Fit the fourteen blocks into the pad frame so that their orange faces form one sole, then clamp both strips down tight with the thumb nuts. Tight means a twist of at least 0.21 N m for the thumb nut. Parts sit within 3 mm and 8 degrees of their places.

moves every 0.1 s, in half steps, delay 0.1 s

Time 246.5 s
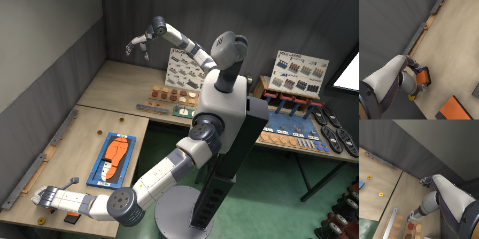C543 R466658539500600500403500524096t515488623i521606624m504606625r487607622l472604602e551652570 L398756364499600499581500441034t515479624i523430625m506429625r490459558l479460553e487673327

Lt500496500i500502500m500502500r500501501l500501501
Lt500501500i500499500m500499500
Lt500503500i500497500m500497500
Lt500505500i500495500m500495500
Lt500505500i500494500m500495500r500500503l501500502
Lt500502500r500500504l501501502
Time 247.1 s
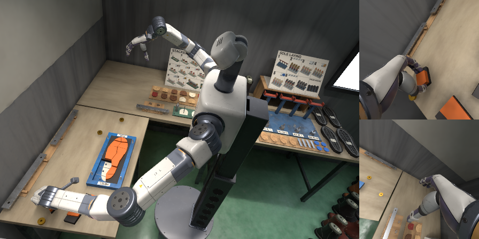C543 R466658539500600500403500524096t515488623i521606624m504606625r487607622l472604602e551652570 L397756364499600499581500441043t515483624i524426625m506424625r490460559l479461554e487673327

Lr500500504l500500502
Lr500499503l500500502
Lr500500502l500500502
Lr500500502
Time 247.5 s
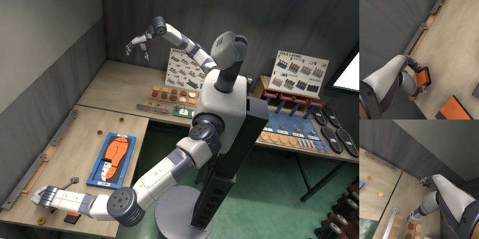C543 R466658539500600500403500524096t515488623i521606624m504606625r487607622l472604602e551652570 L397756364499600499581500441047t515484624i524423625m506422625r490460564l479461557e487673327

Ll500500502
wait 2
L500502500
L500504500
L502506499
L502506499
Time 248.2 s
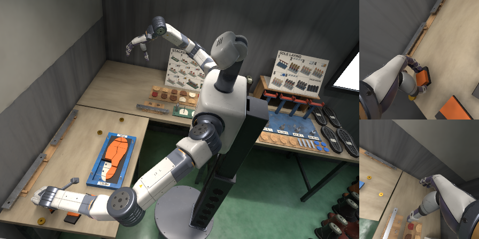C543 R466658539500600500403500524096t515488623i521606624m504606625r487607622l472604602e551652570 L398756364499600499581500441047t515484624i524423625m506422625r490460566l479461559e487673327

L500504500
hold
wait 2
Lt500495500i500505500m500505500
hold
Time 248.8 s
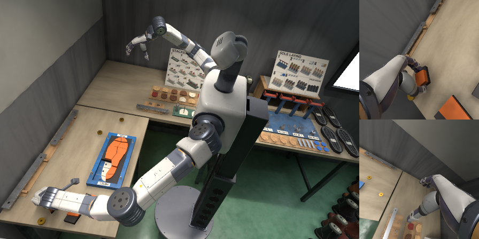C543 R466658539500600500403500524096t515488623i521606624m504606625r487607622l472604602e551652570 L398757364499600499581500441047t515484624i524423625m506422625r490460566l479461559e487674328

Lt500495500i500505500m500505500
Lt500496500i500505500m500505500
Lt500501500i500505500m500501500
Lt500499500i500501500m500501500
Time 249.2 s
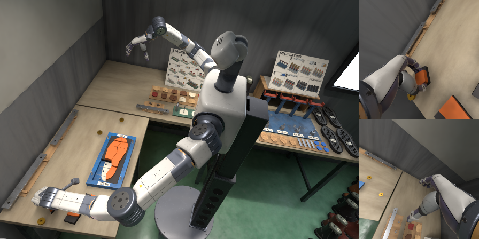C543 R466658539500600500403500524096t515488623i521606624m504606625r487607622l472604602e551652570 L398757364499600499581500441037t515480625i524430626m507428626r490460566l479461559e487674328

Lt500491498i500502499m500504498r500500499
Lt501484497i499505499m500507498r500500497l501499498
Lt501481496i499508498m499508497
Lt501483496r500500497l501500497
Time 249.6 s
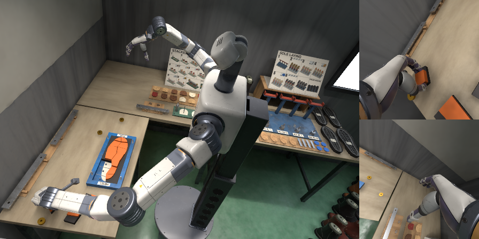C543 R466658539500600500403500524096t515488623i521606624m504606625r487607622l472604602e551652570 L398757364499600499581500441034t515478624i524430625m506428625r490460563l479460557e487674328

Lt501483496i499509498m499510497r500500497l500500498
Ll500500498
Lr500500497l500500498
hold
Lm500509498r500499497l500499498
hold
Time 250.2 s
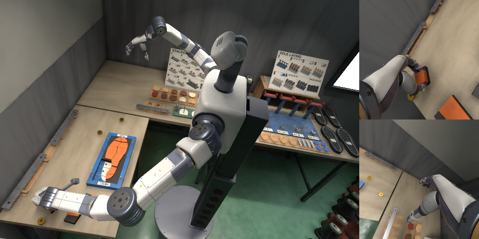C543 R466658539500600500403500524096t515488623i521606624m504606625r487607622l472604602e551652570 L398757364499600499581500441034t515478624i524430625m506429625r491460559l479460554e487674328

hold
L501494502r499499499l500499498
L501488502
L500478500
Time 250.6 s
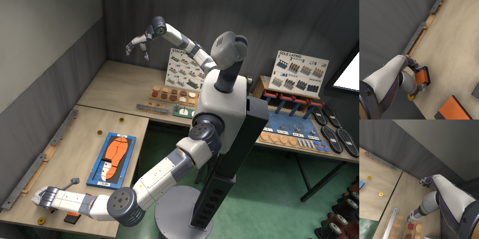C543 R466658539500600500403500524096t515488623i521606624m504606625r487607622l472604602e551652570 L398756364499600499581500441034t515478624i524430625m506429626r490459557l479459551e487673327

L501470497m500509497r500499499e500478487
L501458497
L501448502
L508444512502496499500
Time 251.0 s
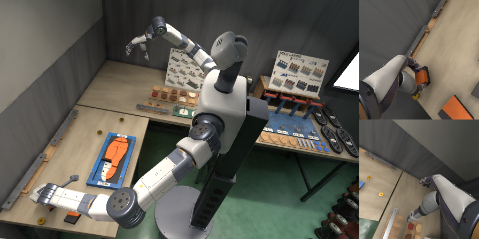C543 R466658539500600500403500524096t515488623i521606624m504606625r487607622l472604602e551653570 L398748364499600499581500441034t515478624i524430625m506429625r490458556l478459551e488668324

L519444524502492499500
L536460545499486498500
L549480561499480498500
L555494573499478498500
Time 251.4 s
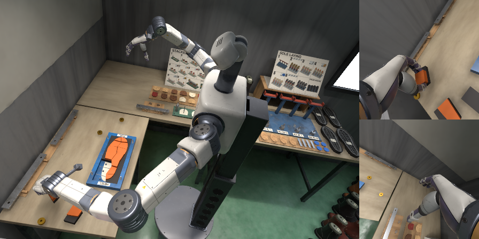C543 R466658539500600500403500524096t515488623i521606624m504606625r487607622l472604602e551653570 L404740372500600499586499449034t515478624i524430625m507429625r490458556l478459551e490662319

L556498575499476498500
L554498576499476498500
L553496574499476498500e492510511
L553496574499478498500
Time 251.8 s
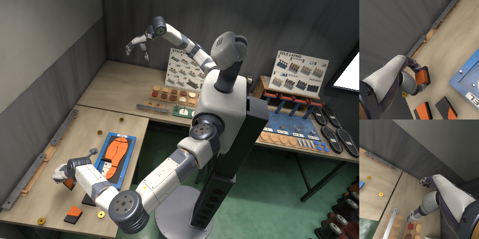C543 R466658539500600500403500524096t515488623i521606624m504606625r487607622l472604602e551653570 L416739387501600498593498464034t515478624i524430625m507429625r490458556l478459551e490664320

L555498573499478498500
L555500573501476497500
L553498574501476497500
L553498574499478498500
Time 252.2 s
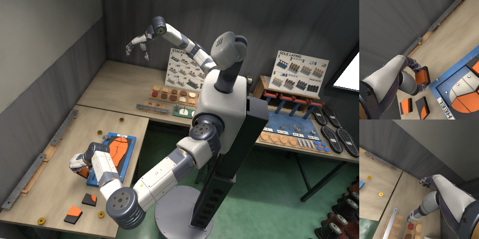C543 R466658539500600500403500524096t515488623i521606624m504606625r487607622l472604602e551653570 L427739402503600498598497480034t515478624i524430625m507429625r490458556l478459551e487669325

L555500573499478498500e472526550
L553500569499478498500
L548500563499480498500
L543504554499484498500
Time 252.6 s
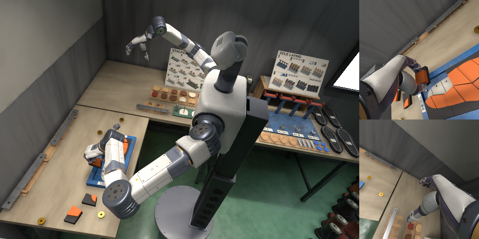C543 R466658539500600500403500524096t515488623i521606624m504606625r487607622l472604602e551653570 L438739416504600498600496495034t515478624i524430625m507429625r490458556l478459551e482675336

L537506546499486498500
L525512532499490498500
L515518521
L505518511500498500500
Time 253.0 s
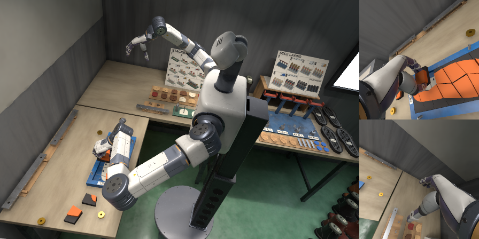C543 R466659539500600500403500524096t515488623i521606624m504606625r487607622l472604602e551653570 L443741424505600498600495502034t515478624i524430625m507429625r490458556l478459551e480680343

L502514504
hold
hold
hold
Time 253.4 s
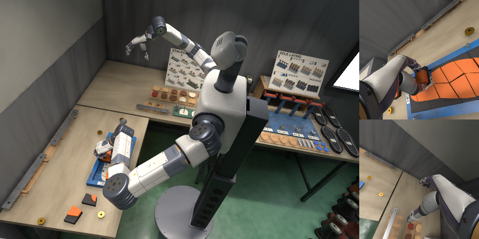C543 R466658539500600500403500524096t515488623i521606624m504606625r487607622l472604602e551653570 L444743424505600498600495503034t515478624i524430625m507429625r490458556l478459551e480681344

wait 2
L498502501
L498506501498498501500
L500510500
L502512499e497498504
L502510499
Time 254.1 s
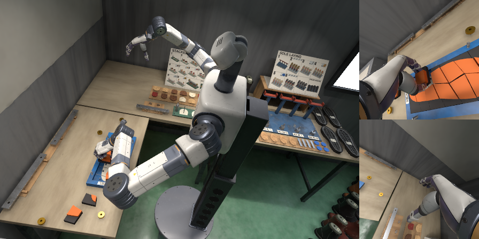C543 R466659539500600500403500524096t515488623i521606624m504606625r487607622l472604602e551653570 L444745424504600498600496504034t515478624i524430625m507429625r490458556l478459551e480681345

L500510500
L500512500
L500512500
L502512499
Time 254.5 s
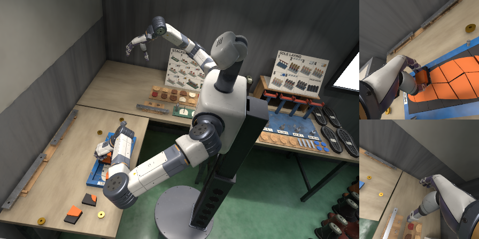C543 R466658539500600500403500524096t515488623i521606624m504606625r487607622l472604602e551653570 L444747424504600498600496504034t515478624i524430625m507429625r490458556l478459551e480682345

L503510501
L503508501
L501508502
L500508500
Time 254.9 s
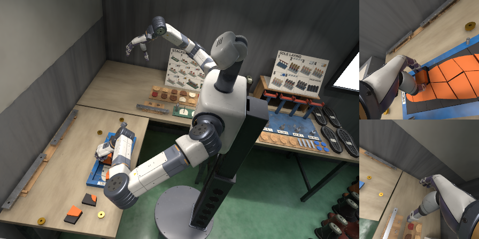C543 R466658539500600500403500524096t515488623i521606624m504606625r487607622l472604602e551653570 L444749424504600498600496504034t515478624i524430625m507429625r490458556l478459551e480683345

L500506500
L500504500
L498502501
L498502501
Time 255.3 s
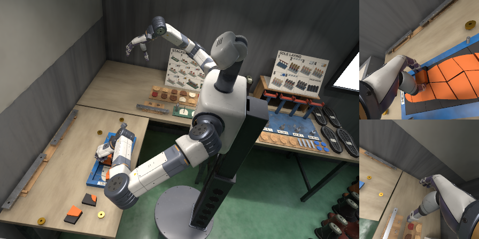C543 R466658539500600500403500524096t515488623i521606624m504606625r487607622l472604602e551653570 L444750424504600498600496504034t515478624i524430625m507429625r490458556l478459551e480684346

L498502501
L500504500
L500504500499500503500
L503504501500500504500
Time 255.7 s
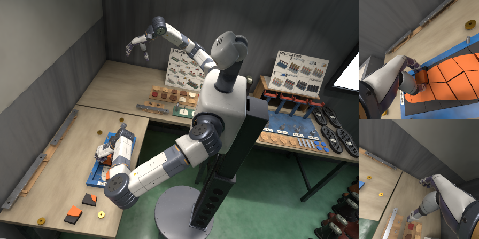C543 R466658539500600500403500524096t515488623i521606624m504606625r487607622l472604602e551653570 L444751424504600498600496504034t515478624i524430625m507429625r490458556l478459551e481684346

L503504501500500504500
L501504502
hold
hold
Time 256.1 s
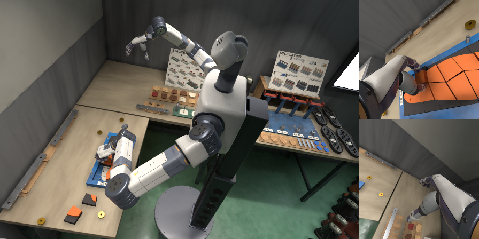C543 R466658539500600500403500524096t515488623i521606624m504606625r487607622l472604602e551653570 L444752425502600497600498504034t515478624i524430625m507429625r490458556l478459551e481685346

hold
Lt501491498i500504499m500505498
L500500500t501500500i500500501m500501500
Lt500502500i500498500m500498500
L500498500t500504500i500496500m500496500
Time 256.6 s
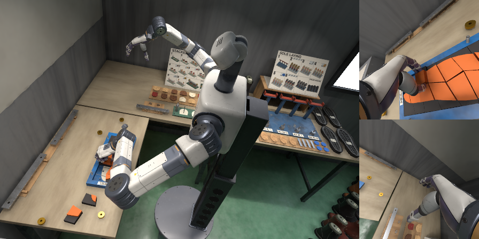C543 R466659539500600500403500524096t515488623i521606624m504606625r487607622l472604602e551653570 L444752425502600498600498503037t515480624i524429626m507427626r490458556l478459551e481685346

Lt500505500i500493499m500494500r500501502l500501501
Lr500503503l501503503
Lt500502500i500497500m500498500r500501506l500502505
Lr500500504
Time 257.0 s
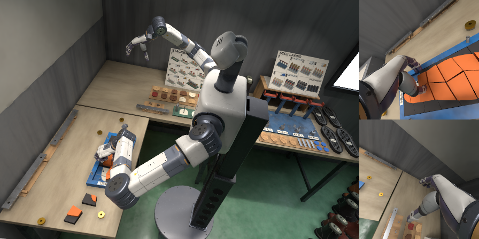C543 R466658539500600500403500524096t515488623i521606624m504606625r487607622l472604602e551653570 L444751425502600498600498504047t515484624i524422625m507422626r490460560l479461554e481685346

Lr500500503l500500503
Lr500500502
Lr500500502l501500502
Lr500500502
Lr500500502l500500502
Lt500506500i500494500m500494500r500500502
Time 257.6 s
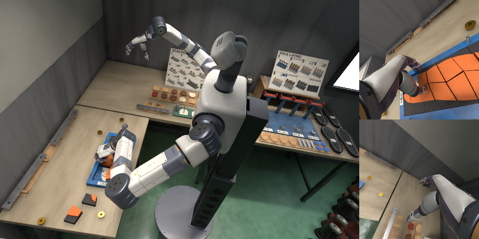C543 R466658539500600500403500524096t515488623i521606624m504606625r487607622l472604602e551653570 L444751425502600498600498504047t515485624i524422625m507422626r490460565l479461558e481685346

L500494500t500509500i500491500m500491500
L502488499
L501476497500504500500
L499470494500508500500t500501500
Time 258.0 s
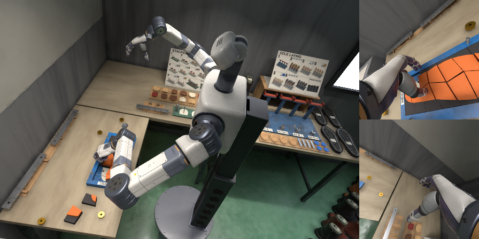C543 R466658539500600500403500524096t515488623i521606624m504606625r487607622l472604602e551653570 L444750425502600498600498503064t515493624i524414625m507414626r490460566l479461559e481684346

L498474483500516500500
L498482474500526500500
L496490466501532502500e513464446
L493494463503538501500
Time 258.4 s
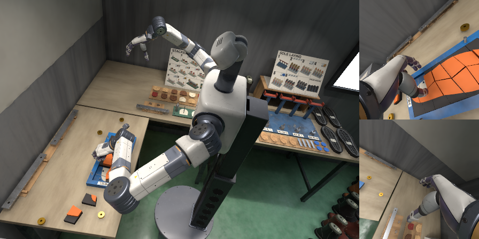C543 R466658539500600500403500524096t515488623i521606624m504606625r487607622l472604602e551653570 L443745420501600497599499486065t515493624i524414625m507413626r490460566l479461559e482678337

L494498461502540499500
L493498459500540500500
L495500460500540500500
L495500460502540499500
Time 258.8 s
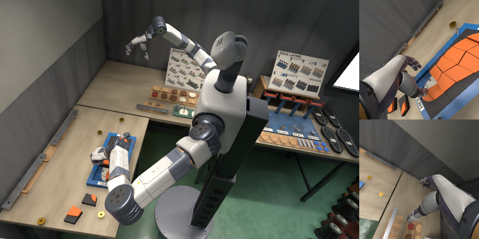C543 R466658539500600500403500524096t515488623i521606624m504606625r487607622l472604602e551653570 L442745412500600497591499458065t515493624i524414625m507413626r490460566l479461559e487671326

L494500461503540501500
L494500461503540501500
L494502461502540499500
L494500461500540500500
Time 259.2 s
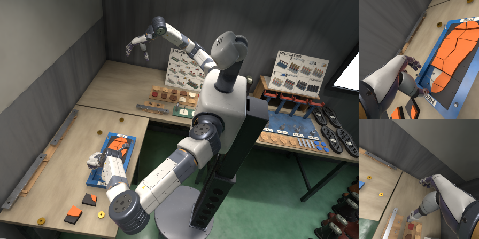C543 R466658539500600500403500524096t515488623i521606624m504606625r487607622l472604602e551653570 L441744405499600499578500437065t515493624i524414625m507413626r490460566l479461559e491666320

L494498462500540500500
L494500461500540500500
L492500462502538499500
L492500462500538500500
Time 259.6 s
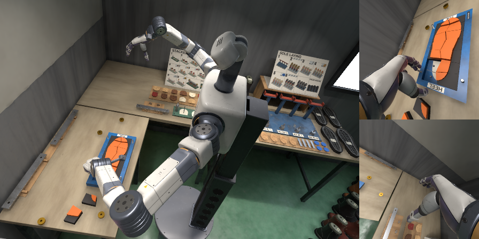C543 R466658539500600500403500524096t515488623i521606624m504606625r487607622l472604602e551653570 L440745396499600499554500416065t515493624i524414625m507413626r490460566l479461559e493657316

L494498462500540500500
L496498462500542500500
L496500462502540499500
L495500460501542497500
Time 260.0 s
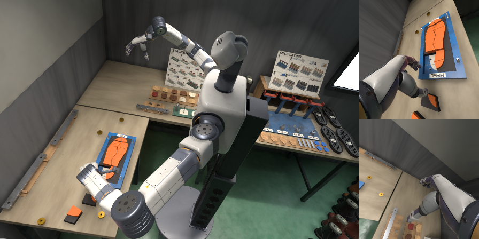C543 R466658539500600500403500524096t515488623i521606624m504606625r487607622l472604602e551653570 L439744388499600500529500404065t515493624i524414625m507413626r490460566l479461559e494656314

L494500461502542499500
L494502462502542499500
L494504462500540500500e489506510
L494506461500540500500
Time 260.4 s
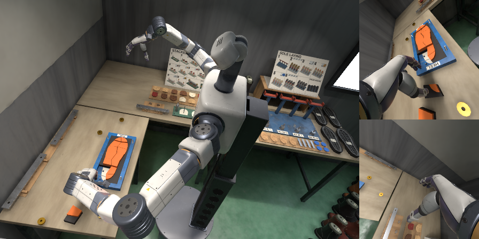C543 R466658539500600500403500524096t515488623i521606624m504606625r487607622l472604602e551653570 L438745380500600501500501400065t515493624i524414625m507413626r490460566l479461559e494659315

L494510462500536500500
L495518469499532498500
L496528479499522498500
L499536489
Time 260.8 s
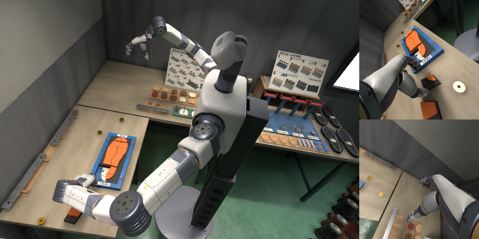C543 R466658539500600500403500524096t515488623i521606624m504606625r487607622l472604602e551653570 L437748374500600501478501402065t515493624i524414625m507413626r490460566l479461559e491662318

L501532497498502501500
L500522500
L499512503
L500504500
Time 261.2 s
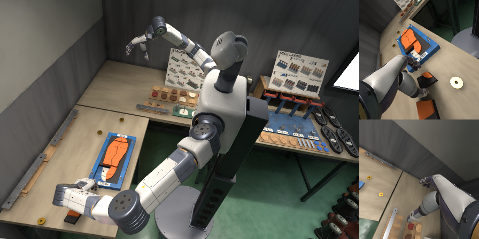C543 R466658539500600500403500524096t515488623i521606624m504606625r487607622l472604602e551653570 L437753374500600500477500403065t515493624i524414625m507413626r490460566l479461559e490664320

hold
hold
L500500500
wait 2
Lt500498500i500501500m500501500
L500502500t501492500i500503500m500503499r500500499
L498506501t500497500i500501500m500501500r499500500
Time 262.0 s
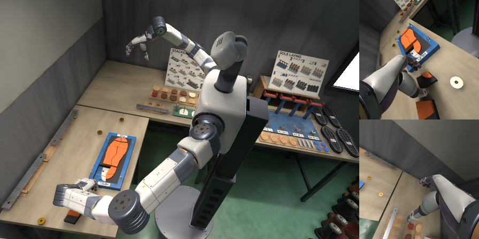C543 R466658539500600500403500524096t515488623i521606624m504606625r487607622l472604602e551653570 L437753373500600500477500403061t515490624i524415625m507414625r490460566l479461559e490664320

L497508499t500492500i500505500m500505500r500500499l500499499
L497510499t500498500i500501500m500501500r500500501l501500500
L500510500t500492499i499505500m500504499r500500499l500500499
L501510502t500503500i500501500m500501500r500500501l500500501
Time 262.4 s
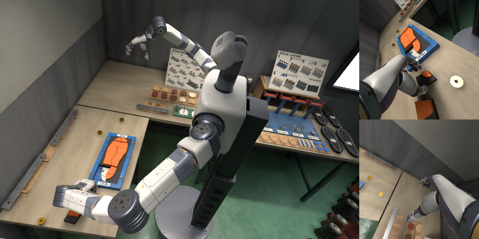C543 R466658539500600500403500524096t515488623i521606624m504606625r487607622l472604602e551653570 L437755373500600500477500403051t515484624i524418625m507418625r490460566l479461559e490665321

L500510500
L498510501
L498510501i500499500
L498512501
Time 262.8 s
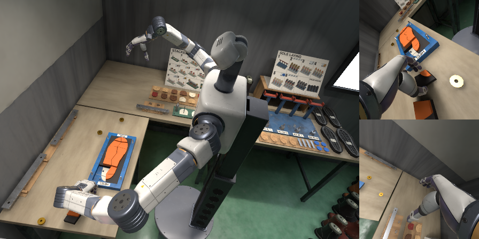C543 R466658539500600500403500524096t515488623i521606624m504606625r487607622l472604602e551653570 L436757374500600500477500403054t515488624i524419625m507418625r490460566l479461560e490666322

L500512500
L500512500e494500505
L500510500
L498510501
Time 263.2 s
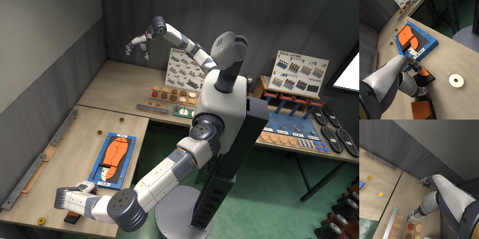C543 R466659539500600500403500524096t515488623i521606624m504606625r487607622l472604602e551653570 L436760374500600500477500403055t515488624i524418625m507418625r490460566l479461560e489667323

L500510500
L500508500
L500506500
hold
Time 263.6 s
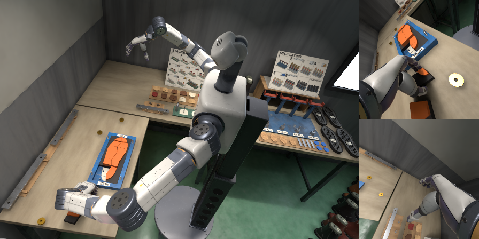C543 R466658539500600500403500524096t515488623i521606624m504606625r487607622l472604602e551653570 L436761374500600500477500403055t515488624i524418625m507418625r490460566l479461560e488668323

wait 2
Lt500495500i500505500m500505500
hold
Lt500495500i500505500m500505500
Lt500496500i500505500m500505500
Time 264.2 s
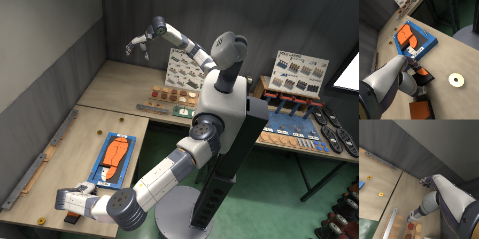C543 R466658539500600500403500524096t515488623i521606624m504606625r487607622l472604602e551653570 L436761374500600500477500403047t515485624i524422625m507422625r490460566l479461560e488668323

Lt500496500i500505500m500505500
Lt500496500i500505500m500505500
Lt500501500i500505500m500499500
Lt500495499i500502499m500503499r500500499l500500499
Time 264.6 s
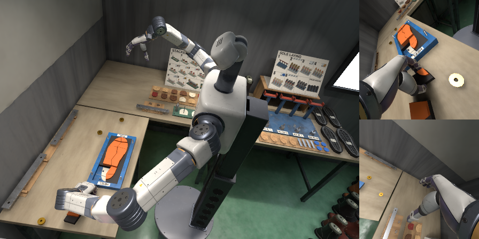C543 R466658539500600500403500524096t515488623i521606624m504606625r487607622l472604602e551653570 L436761374500600500477500403040t515482625i524428626m507427626r490460566l479461560e488668323

Lt501487498i499504499m499506498r500500497l500500497
Lt501481496i499507498m499508497l501500497
Lr500500497
Li499509499m500509498r500500497l501499498
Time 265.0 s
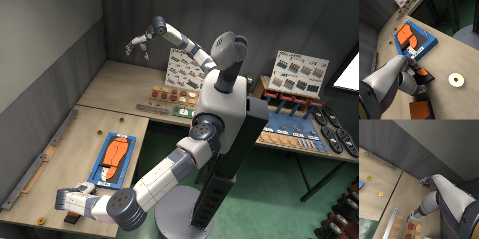C543 R466658539500600500403500524096t515488623i521606624m504606625r487607622l472604602e551653570 L436761374500600500477500403037t515480624i524428625m506427625r490460564l479461557e488668323

Lr500500497l500500498
Li499509498r500500497l500500498
Lr500500497l500500498
hold
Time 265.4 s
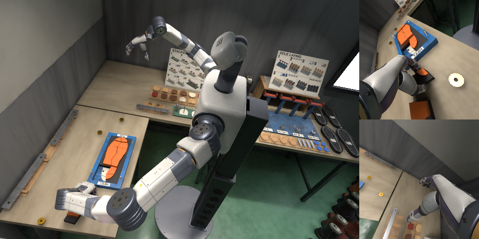C543 R466658539500600500403500524096t515488623i521606624m504606625r487607622l472604602e551653570 L436761374500600500477500403037t515480624i523428625m506427625r490460560l479460554e488668323

Lr500499497l500499498
hold
L500496500
L500490500r500499499l500499499
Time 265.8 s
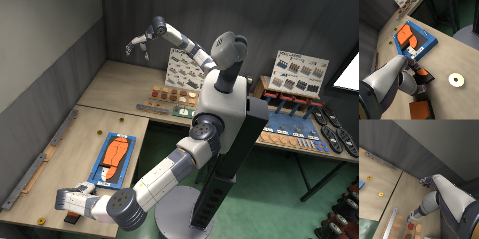C543 R466658539500600500403500524096t515488623i521606624m504606625r487607622l472604602e551653570 L436761374500600500477500403037t515480624i523428625m506427625r490459557l479459552e488668323

L500478500
L500468500
L500454500r499499499
L501444502
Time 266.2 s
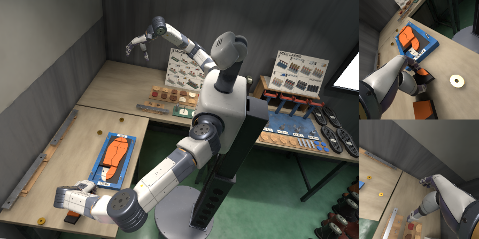C543 R466658539500600500403500524096t515488623i521606624m504606625r487607622l472604602e551653570 L436755374500600500477500403037t515480624i523428625m506427625r490458556l478458551e490665321

L502442517501500497500
L504444538501498497500
L504462565501496497500e485482510
L504480583500494496500
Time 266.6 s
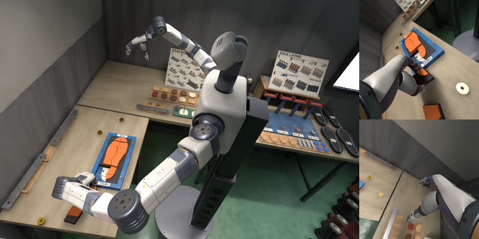C543 R466658539500600500403500523096t515488623i521606624m504606625r487607622l472604602e551653570 L437744381501600501478501402037t515480624i523429625m506427625r490458556l478458551e489660319

L508494590500494496500
L510500587501494497500
L510506573501494497500
L510512560e478506527
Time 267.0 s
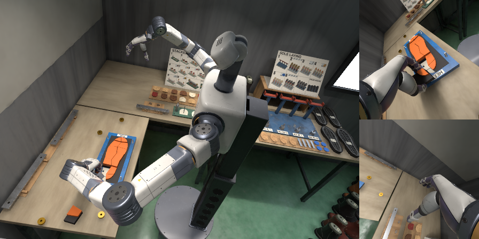C543 R466659539500600500403500524096t515488623i521606624m504606625r487607622l472604602e551652570 L438744398504600501483501402037t515480624i523429625m506427625r490458556l478458551e484662326

L506522539502498499500
L503528519500498500500
L503528505
L500518500
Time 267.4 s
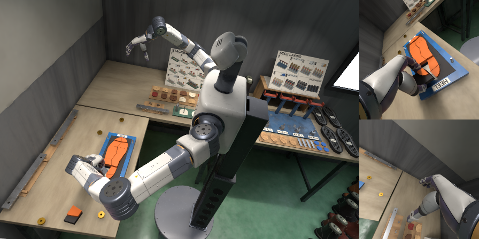C543 R466659539500600500403500524096t515488623i521606624m504606625r487607622l472604602e551653570 L440749404504600501484501401037t515480624i523429625m506427625r490458556l478458551e482664329

L500508500
hold
hold
hold
hold
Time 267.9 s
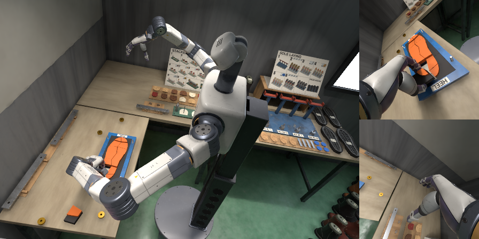C543 R466658539500600500403500524096t515488623i521606624m504606625r487607622l472604602e551653570 L440750404504600501484501401037t515480624i523429625m506427625r490458556l478458551e482665330

L501502497
L503504496501500502500
L505506497
L504506498
L502508499
